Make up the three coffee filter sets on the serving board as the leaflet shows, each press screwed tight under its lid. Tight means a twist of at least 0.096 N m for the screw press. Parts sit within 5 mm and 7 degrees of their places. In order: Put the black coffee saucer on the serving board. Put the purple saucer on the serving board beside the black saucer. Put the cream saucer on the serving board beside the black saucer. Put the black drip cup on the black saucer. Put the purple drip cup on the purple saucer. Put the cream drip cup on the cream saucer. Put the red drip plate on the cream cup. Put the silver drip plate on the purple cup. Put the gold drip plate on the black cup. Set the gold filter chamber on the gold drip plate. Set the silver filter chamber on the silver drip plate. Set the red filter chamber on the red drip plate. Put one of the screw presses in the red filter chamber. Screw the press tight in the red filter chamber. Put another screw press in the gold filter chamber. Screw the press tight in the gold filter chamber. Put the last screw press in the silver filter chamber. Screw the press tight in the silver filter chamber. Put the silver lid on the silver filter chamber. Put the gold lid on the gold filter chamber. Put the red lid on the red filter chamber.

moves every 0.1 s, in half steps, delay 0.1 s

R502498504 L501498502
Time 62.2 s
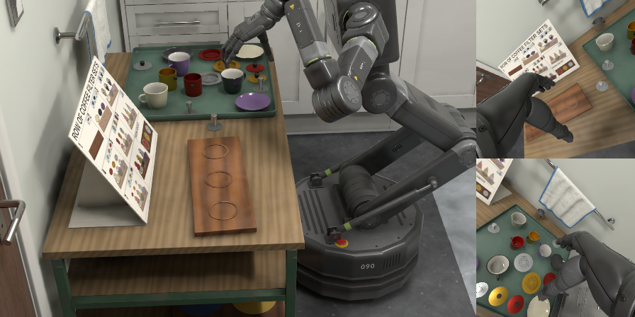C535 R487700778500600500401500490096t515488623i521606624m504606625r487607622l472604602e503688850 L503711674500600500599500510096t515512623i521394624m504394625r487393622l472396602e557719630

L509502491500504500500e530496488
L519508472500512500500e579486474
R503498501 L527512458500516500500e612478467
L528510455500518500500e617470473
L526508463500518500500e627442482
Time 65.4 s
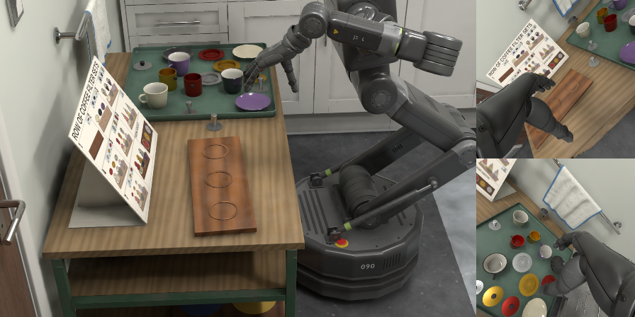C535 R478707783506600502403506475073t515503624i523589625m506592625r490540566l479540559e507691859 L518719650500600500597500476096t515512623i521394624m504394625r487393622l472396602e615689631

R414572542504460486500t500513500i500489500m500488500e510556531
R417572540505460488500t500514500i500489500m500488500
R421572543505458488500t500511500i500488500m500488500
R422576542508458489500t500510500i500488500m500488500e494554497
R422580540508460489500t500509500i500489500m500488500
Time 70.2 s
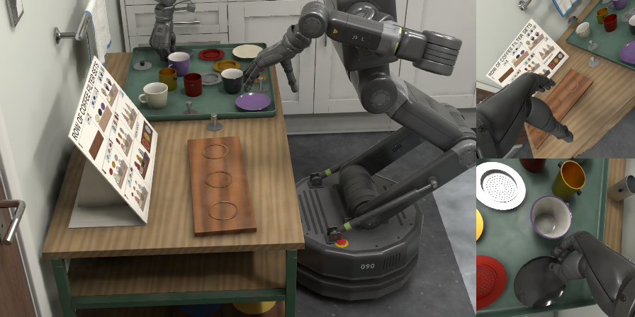C535 R437770808521585548465552422000t515542624i524554625m505554624r490540559l479540554e499719846 L518719650500600500597500476096t515512623i521394624m504394625r487393622l472396602e615689631

R499460498537500485500
R501452497533504485500
R506442499524514489500m500491496r499501499l500501498
R513428495514524492500
R523422488507534496500
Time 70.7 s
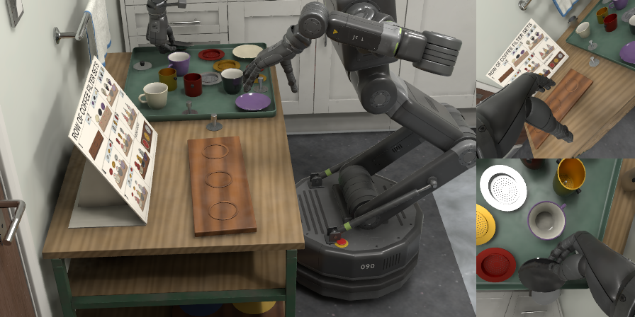C535 R438758807534572561466570437000t515542624i524553624m506554623r490541557l478541551e494710833 L518719650500600500597500476096t515512623i521394624m504394625r487393622l472396602e615689631

R533422473504540498500r500501499e502462499
R544430460500542500500
R550440453500540500500e503470510
R550456446500538500500e505472509
R546470446502534499500e503468501
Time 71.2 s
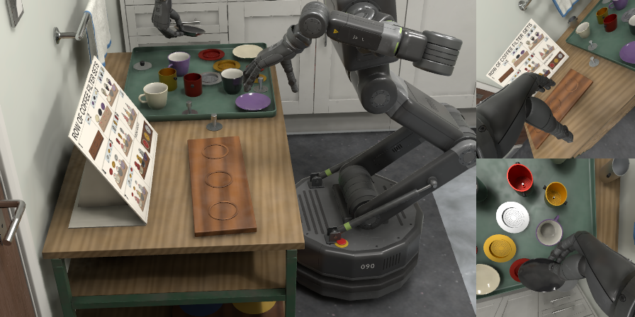C535 R450742796553571547446570454000t515542624i524553624m506554623r490542556l478542551e495703834 L518719650500600500597500476096t515512623i521394624m504394625r487393622l472396602e615689631

R540484447499530498500e500476496
R528492463499522498500
hold
R505498497500504500500
hold
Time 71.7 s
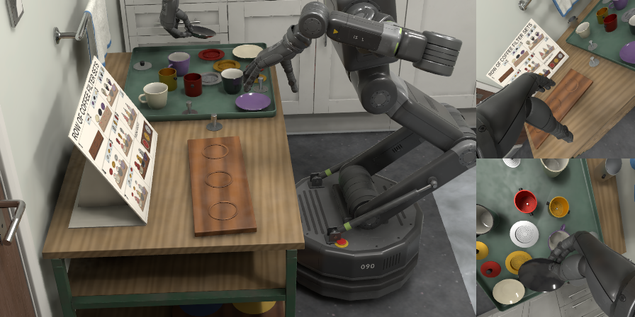C535 R455741789559571540441571461000t515542624i524553624m506554623r490542556l478542551e495700834 L518719650500600500597500476096t515512623i521394624m504394625r487393622l472396602e615689631

hold
hold
B500504500
B500510500
B499518500
B499526500
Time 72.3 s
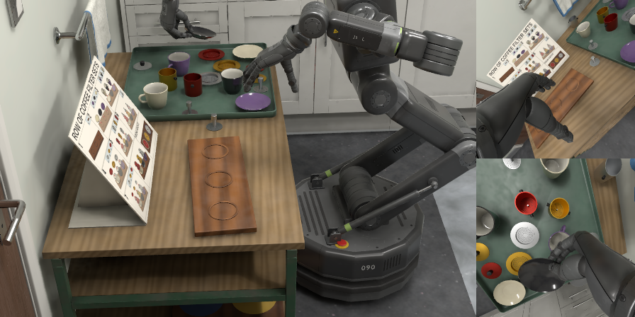C535 R455741785559571539441571461000t515542624i524553624m506554623r490542556l478542551e495700830 L518719646500600500597500476096t515512623i521394624m504394625r487393622l472396602e616689628

Rt503527487r500501500 B499533500
B498539500
B498546501
B498551501
B498556500
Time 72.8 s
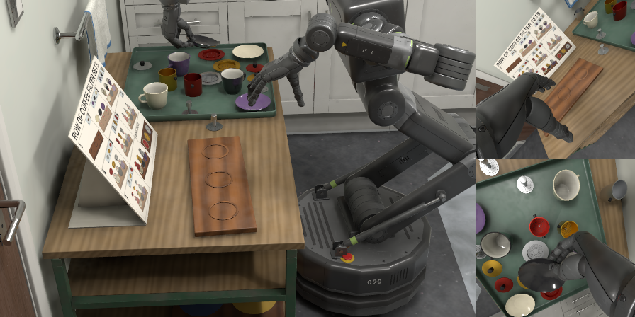C535 R458741765559571539441571461000t515542624i524553624m506554623r490543556l478542551e498700809 L521719626500600500597500476096t515512623i521394624m504394625r487393622l472396602e619689607

B498559500
B498564500
B497566501
B497568500
Rm500492497 B497567501
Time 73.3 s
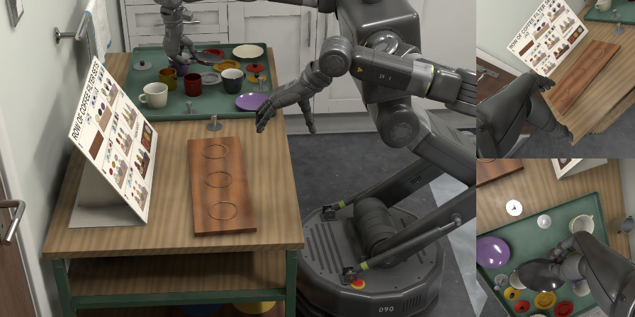C535 R463741731559571540441571461000t515542624i524553624m506554623r490543556l478542551e503700777 L526719592500600500597500476096t515512623i521394624m504394625r487393622l472396602e624689574

B498568500
B498566501
B498565500
B497562501
B497558500
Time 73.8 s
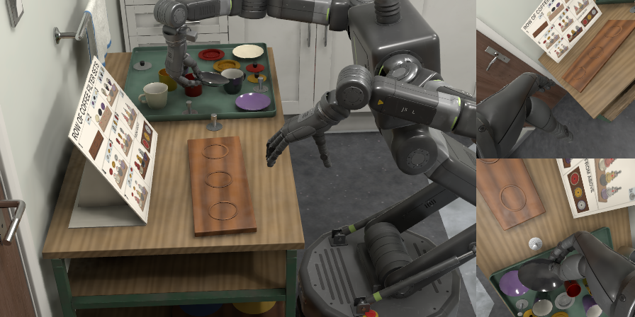C535 R467741698559571540441571461000t515542624i524553624m507554624r490543556l478542551e508700743 L531719559500600500597500476096t515512623i521394624m504394625r487393622l472396602e629689540

B498553501
B498549500
B498543500
B499536500
B499529500
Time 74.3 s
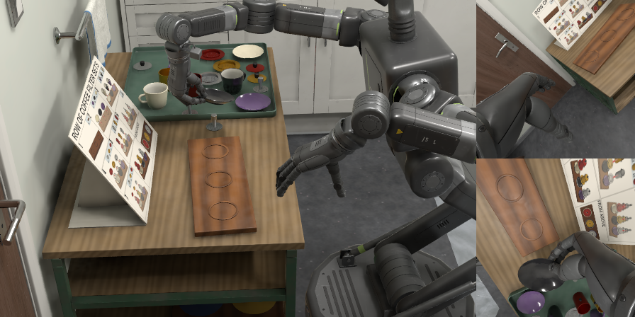C535 R471741674559571540441571461000t515542624i524553624m507554624r490543556l478542551e511700719 L535719535500600500597500476096t515512623i521394624m504394625r487393622l472396602e632689517

B499522500
B499515500
Ri497490495m499491496
hold
hold
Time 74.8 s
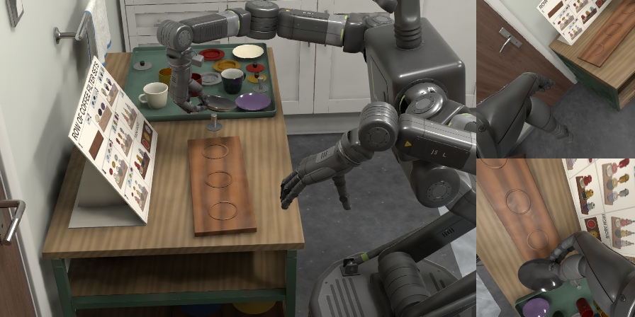C535 R472741667558571540441571460000t514542624i523553624m506554624r490543556l478542551e512700713 L536719528500600500597500476096t515512623i521394624m504394625r487393622l472396602e633689510

hold
hold
hold
hold
hold
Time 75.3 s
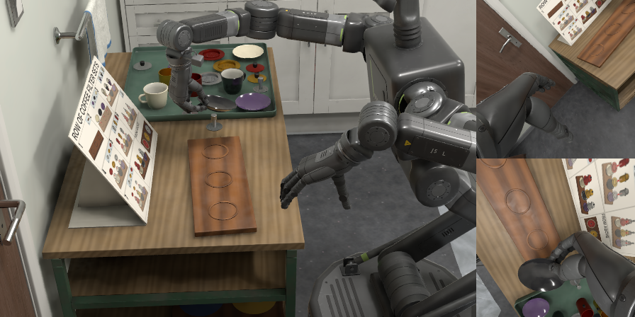C535 R472741667558571540441571460000t514542624i523553624m506554624r490543556l478542551e512700712 L536719528500600500597500476096t515512623i521394624m504394625r487393622l472396602e634689510

L502496504
hold
hold
R501502486500508500500
R499506469500518500500
R496514446500528500500
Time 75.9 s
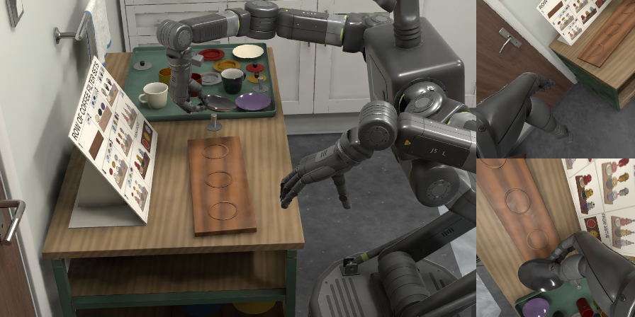C535 R472741666560571538440571462000t514542624i523553624m506554624r490543556l478542551e512700710 L536719529500600500597500476096t515512623i521394624m504394625r487393622l472396602e634689510

R495518432500536500500
R497522422500540500500
R500522423500540500500t503528486i499490496
R500526425500540500500
R501528427500538500500
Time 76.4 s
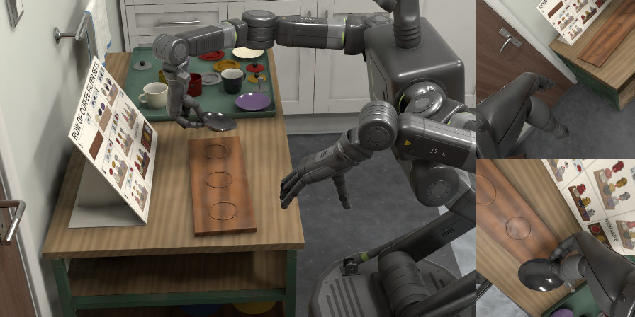C535 R471747648569570519432571482000t514542624i523553624m506554624r490543556l478542551e510704697 L536719528500600500597500476096t515512623i521394624m504394625r487393622l472396602e634689510

R500532428500540500500i498491497
R499534430498538501500e502512449
R500536441499536503500
R501532452501532502500
R504530469500526500500
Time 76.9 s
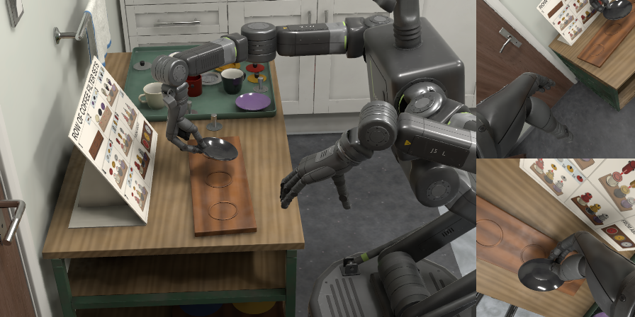C535 R471756629571571496429571505000t514542624i524553625m506554624r490543556l478542551e511707687 L536719528500600500597500476096t515512623i521394624m504394625r487393622l472396602e634689510

R503528480500518500500
R502518492498510501500
hold
hold
hold
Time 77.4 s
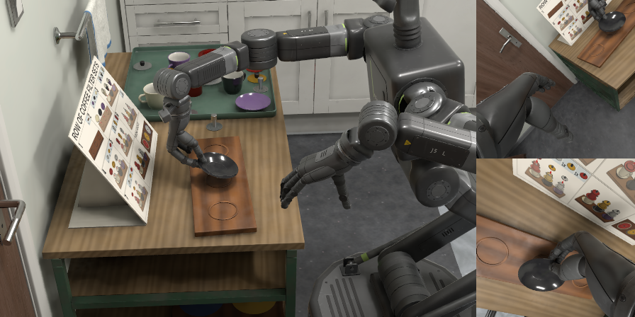C535 R471760626570571489430571511000t514542624i524553625m506554624r490543556l478542551e511710685 L536719528500600500597500476096t515512623i521394624m504394625r487393622l472396602e634689510

R506514508501500502500
R510528510502500504500
R510536510502500508500
R506528503500500513500
R505524502502500517500
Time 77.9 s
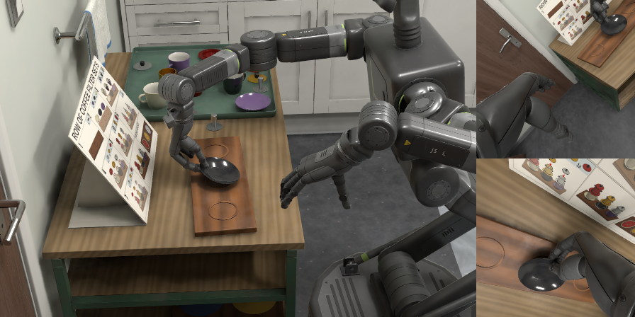C535 R472766627566574490427567512000t514542624i524553625m506554624r490543556l478542551e511713690 L536719529500600500597500476096t515512623i521394624m504394625r487393622l472396602e634689510

R505520502503500519500
R505516502503500519500
R505512502501500515500
R504508500500500509500
Rt503525488i496488495m499487494
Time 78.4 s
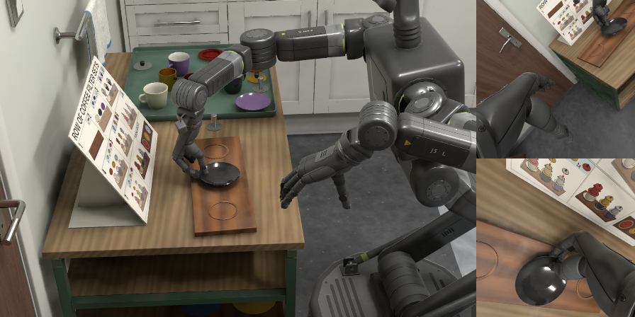C535 R472770627556582491419557513000t515544623i525555625m507556625r490543556l478542551e510714694 L536719528500600500597500476096t515512623i521394624m504394625r487393622l472396602e634689510

hold
hold
R503498501t503521490i498489496m498490496
R501498502t502515494i499493497m498493497
R499498503t501510496i499495498m499495498
Rt501507497i499496498m500496498
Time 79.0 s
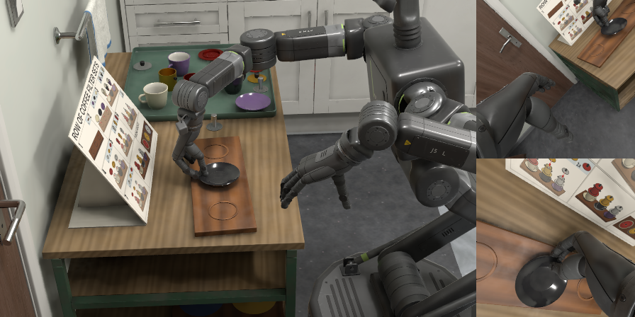C535 R472771627556583491419556513000t514544624i524556626m505557626r490543556l478542551e510714694 L536719528500600500597500476096t515512623i521394624m504394625r487393622l472396602e634689510

R497498504t501505498i499497499m500497499
R495498503t501504499i500498499m500498499
Rt500502500i500499500m500499500
R499498503501502502500t500501500i500501500m500501500
R499498503t500500499i500502500m500502500
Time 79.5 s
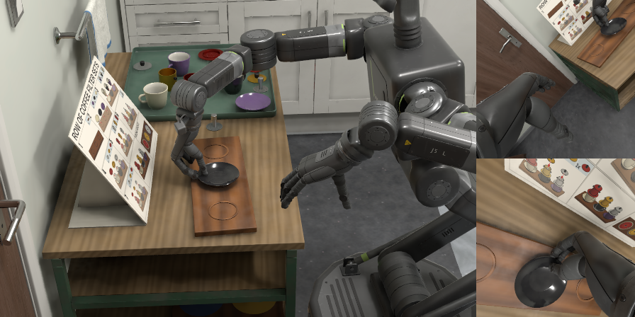C535 R471771627556583491418556513001t514541625i524556626m506557626r490543556l478542551e510714694 L536719528500600500597500476096t515512623i521394624m504394625r487393622l472396602e633689510

R499498503500500500500t500499499i500502500m500503500
Rt500499499i500503500m500503500
R499496503500500500500t500494500i500506500m500507500r500499501l500499501
R493478504t501489500i500507500m500511500r500500503e501482497
R489456508498500501500m500512500r500499504l500499504
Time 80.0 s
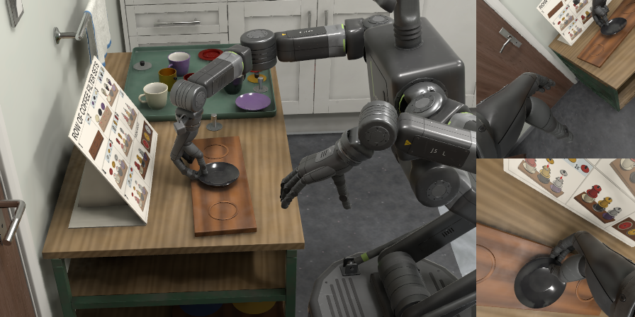C535 R471770628556583491418556514008t514537624i524561625m506560625r490542557l478541551e510713693 L536719528500600500597500476096t515512623i521394624m504394625r487393622l472396602e633689510

R494430526499498503500t501494500i500502500m501507500r500497504
R506422549499494503500t500499500i500499500m501497500r500498506l501499506
R518430581500492504500l500500503
R526452604501492506500m500495500l500500503e511476610
R531472617501492506500r500500502l500500502e522484622
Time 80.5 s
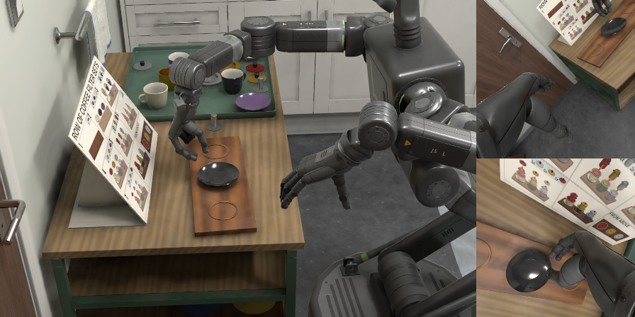C535 R471756638553584493416554510020t515530624i524564625m507565625r490540564l478540557e511706708 L536719528500600500597500476096t515512623i521394624m504394625r487393622l472396602e633689510

R534482618501492506500r500500502e530490620
R536486622501490506500e540496617
R537488623501490506500e549498617
R536488626501490506500l501499501
R536492626500490504500
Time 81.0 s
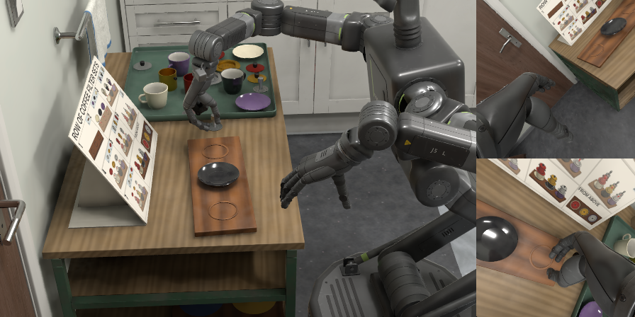C535 R479752670548588498412548504019t515530624i524563625m507564625r490540566l478540559e521704737 L536719528500600500597500476096t515512623i521394624m504394625r487393622l472396602e634689510

R534496627500490504500
R531500626501492506500
R532502623499492507500
R532504623499492507500e593502584
R533512625499490507500
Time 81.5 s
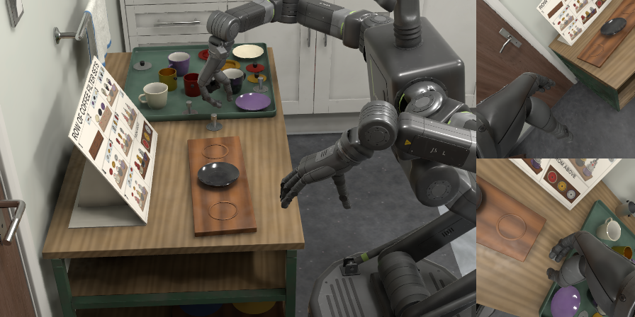C535 R487752700543590501410543497019t515530624i524563625m507564625r490540566l479539560e541706759 L536719529500600500597500476096t515512623i521394624m504394625r487393622l472396602e633689510

R531520626501490506500
R527530613500492504500
R522534592500494504500
R517538566500494504500
R512538543
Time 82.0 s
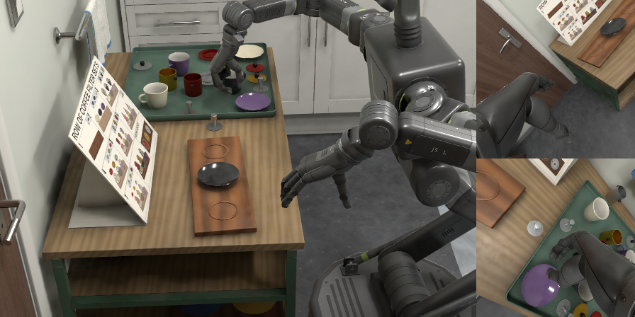C535 R492758723539592503408539492019t515530624i524563625m507564625r490540566l479539560e560708771 L536719529500600500597500476096t515512623i521394624m504394625r487393622l472396602e633689510

R505526522501498502500
hold
hold
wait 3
R499500498
hold
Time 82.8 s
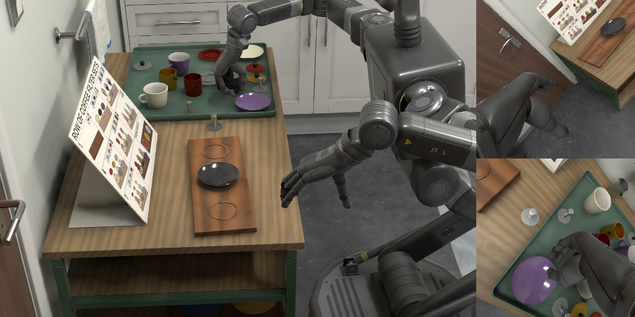C535 R494763727538593504408538491019t515530624i524563625m507564625r490540566l479539560e563709772 L536719529500600500597500476096t515512623i521394624m504394625r487393622l472396602e633689510

R499500498
hold
hold
R500522500
R499542498
R499552498
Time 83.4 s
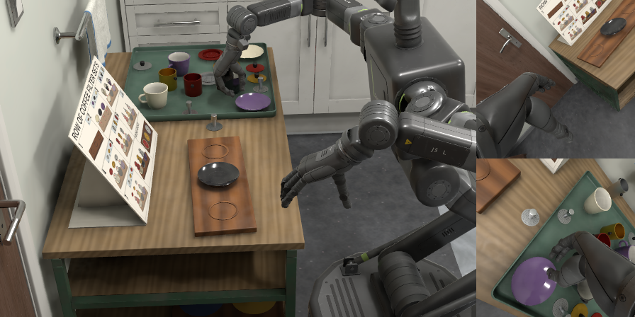C535 R493765727538593504408538491019t515530624i524563625m507564625r490540566l479539560e562709772 L536719529500600500597500476096t515512623i521394624m504394625r487393622l472396602e633689510

R498542501498498501500
R503530501
R507518501
R512508501
R514502501t500501500i500497500m500498500
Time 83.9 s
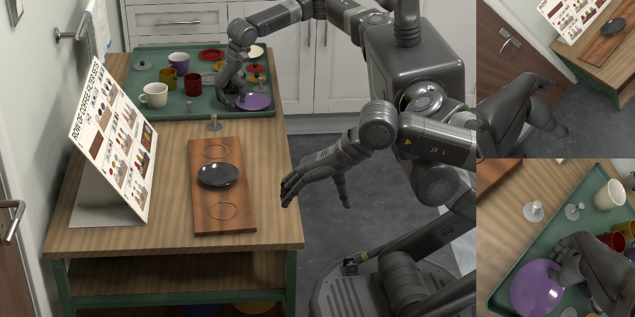C535 R494773727537593504408538490019t515530624i524563625m507564625r490540566l479539560e563711772 L536719529500600500597500476096t515512623i521394624m504394625r487393622l472396602e633689510

R513500502t500503500i500495500m500496500
R510500501i500495500m500496500
Rt500503501i500495500m500496501
Rt500503501i499494500m500496501
Rt500504500i499494500m500495500
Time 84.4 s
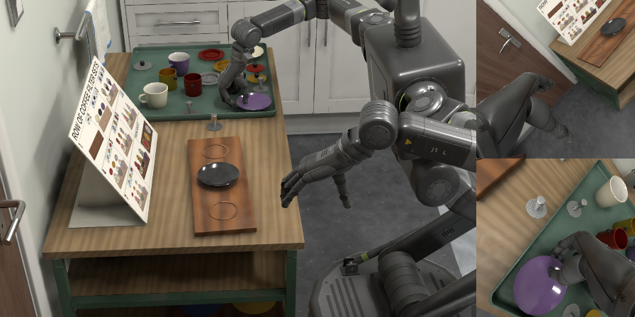C535 R496774727537593504408537490011t515533624i524558626m507559626r490540566l479539560e565711773 L536719529500600500597500476096t515512623i521394624m504394625r487393622l472396602e633689510

Rt500506500i500494500m500494500
Rt500506500m500494500
Rt500505498i499496498m500498498
Rt502516494i497491496m499494496r500500497l500500498
Rt503526488i496486493m499490493
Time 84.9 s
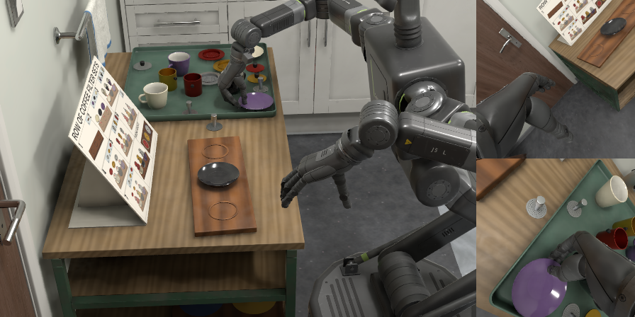C535 R496774727537593504408538490003t515536625i524553626m507554625r490540566l479539560e565711773 L536719529500600500597500476096t515512623i521394624m504394625r487393622l472396602e633689510

Rt504528487m499488493r500500497l501500497
R499494498502500495500i496486494r500500497l501501497
R497486499501500486500i496486494m498488494r500500497
R495476498503500476500r500500497l500500498
R495468498504500469500r500500497l500500498e447492477
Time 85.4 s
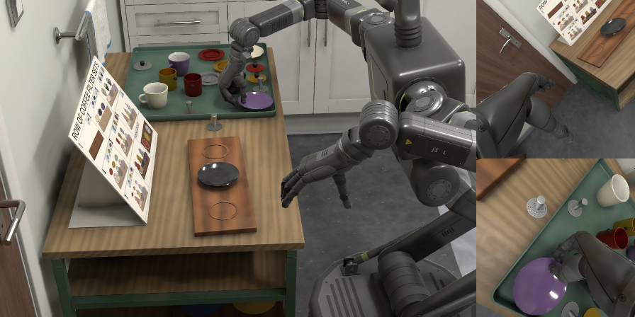C535 R496771727545589505411545490000t515539624i524551625m508553624r490540561l479540555e561711771 L536719529500600500597500476096t515512623i521394624m504394625r487393622l472396602e633689510

R496464497504500461500
R496464497505500459500i496488495r500501497l500501498
R492456486505498463500
R486440466503494476500
R479432439502492487500t504527488m498491496r499501498l500501498
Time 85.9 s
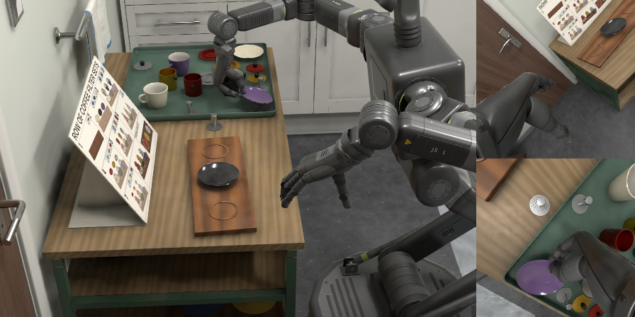C535 R496763725567573508427568492000t515538624i523550625m507551624r490541558l479540553e546709764 L536719529500600500597500476096t515512623i521394624m504394625r487393622l472396602e634689510

R467440413502490495500
R459458395501488497500e420482432
R455472383499488498500t504527487r500502499l500501499e419484421
R455482383500490500500e426486417
R454486384500490500500
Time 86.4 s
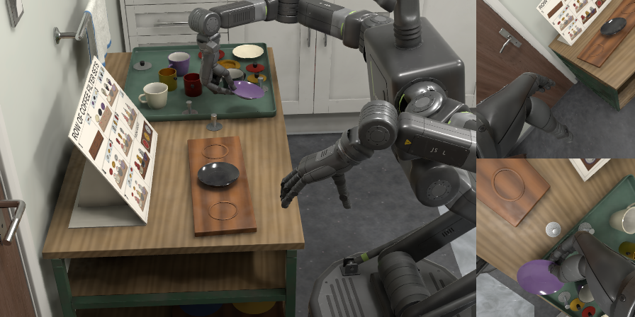C535 R487752703570570514431571486000t514538624i522550625m505551624r490542556l478542551e529705748 L536719529500600500597500476096t515512623i521394624m504394625r487393622l472396602e633689510

R455492386500490500500
R454498384500488500500
R455504386499488503500
R456512388499488503500
R462518396498490501500e462502387
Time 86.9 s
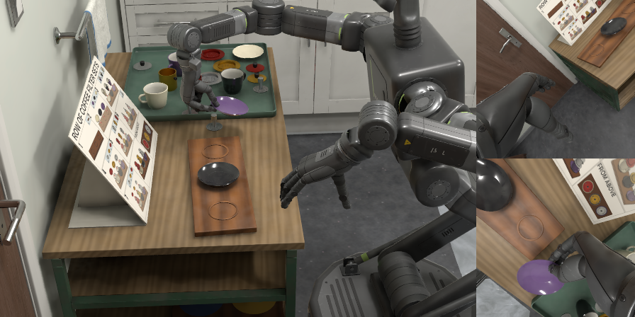C535 R474752673567571521433571479000t515539624i523550625m505551624r490543556l478542550e515705722 L536719528500600500597500476096t515512623i521394624m504394625r487393622l472396602e633689510

R469526403500492500500e474504392
R474530423500492500500
R483536448501494502500
R490530473499496503500
R498516492
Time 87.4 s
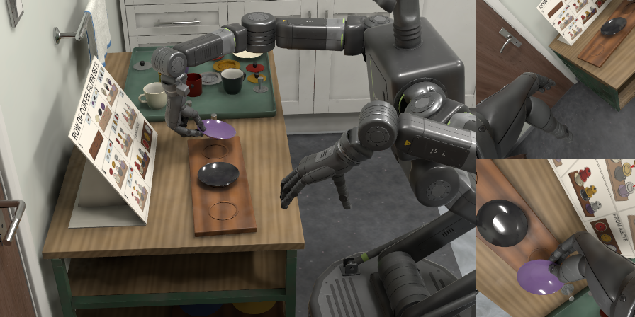C535 R468759656566570525434571476000t515539624i523550625m505551624r490543556l478542550e510707703 L536719528500600500597500476096t515512623i521394624m504394625r487393622l472396602e634689510

Rm500492496
R504498503500500500500
hold
hold
hold
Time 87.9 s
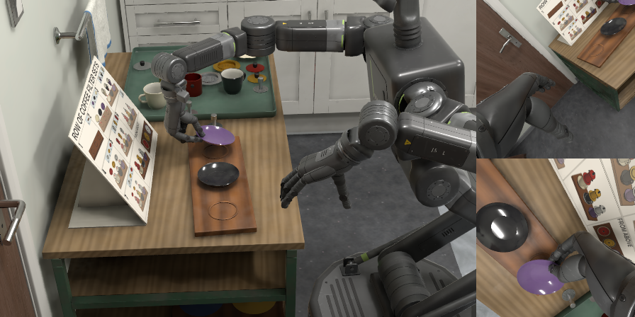C535 R468760655566571525434571475000t515539624i523550625m506551624r490543556l478542550e510708703 L536719528500600500597500476096t515512623i521394624m504394625r487393622l472396602e634689510

hold
R502496504
hold
R502496504
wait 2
R506514499498500501500
R508530498497500504500
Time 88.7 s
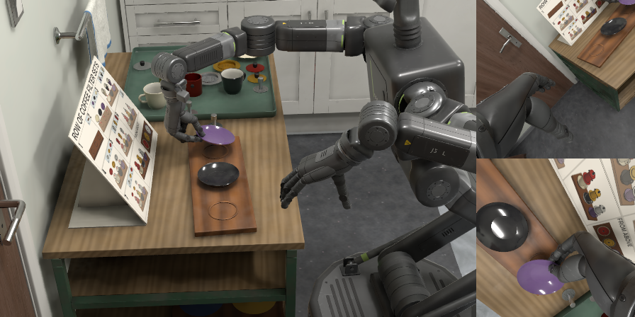C535 R469761655566571525434570474000t515539624i523550625m506551624r490543556l478542550e511708703 L536719528500600500597500476096t515512623i521394624m504394625r487393622l472396602e634689510

R508540498496500509500t503527487m500493496
R504534503496500514500
R504528503493500517500
R502520504493500517500
R504514503493500517500
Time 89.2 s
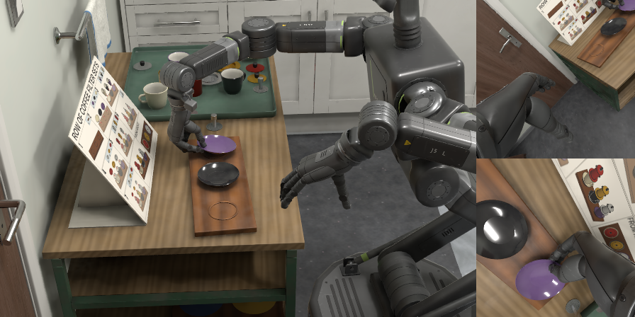C535 R469769655557579522426561472000t514540623i523551625m507553625r490543556l478542550e512712710 L536719528500600500597500476096t515512623i521394624m504394625r487393622l472396602e634689510

R506512503494500514500
R506508503496500509500t503525488m498489495
Rt503524489i497486494
hold
hold
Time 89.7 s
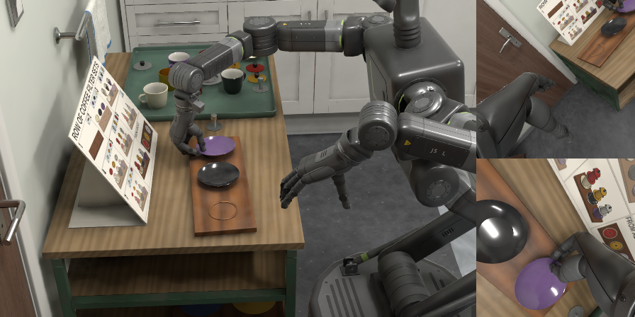C535 R469771655552583520423556470000t514541623i523552626m505554625r490543556l478542550e512713714 L536719528500600500597500476096t515512623i521394624m504394625r487393622l472396602e634689510

R502498504t503517493i498489495m500493496
R501498502t502511496i499492496m501495498
R498498501t502508498i499493498m501497499
R497498499t501505498i499495498m500498499
R496498500t501504499i499496498m500498499l500500501
R496498500t500503499i499497498m500499499r500500501
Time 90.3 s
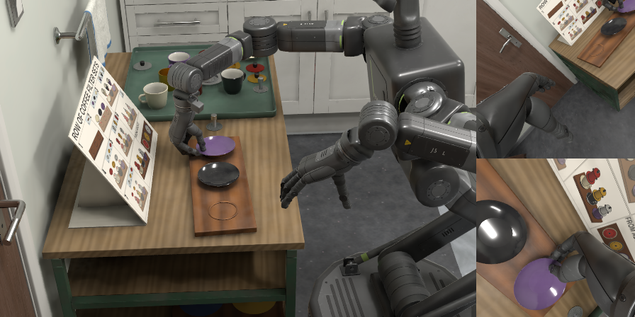C535 R468771655552583520423556470000t514539624i524552626m506554625r490543556l478542550e512713713 L536719529500600500597500476096t515512623i521394624m504394625r487393622l472396602e634689510

R497498499t500502500i500499500m501500500r500500501
Rt500501500i500500501m500501501r500500499l500500499
Rt500499500i500501501m500502501r500500499l500500499
R499498503i500502500m500502500
Rt500498499i499502499m500503499
